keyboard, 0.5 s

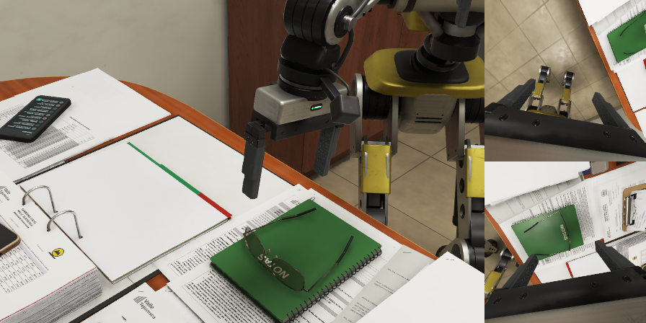R 59 419 573, -12 99 -8, -79 -15 -59, 110. L 372 282 762, 0 100 0, -100 0 7, 110. Camera 1337, 0 57 82, 100 0 0

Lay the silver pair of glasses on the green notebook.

R> d5 r14 w4
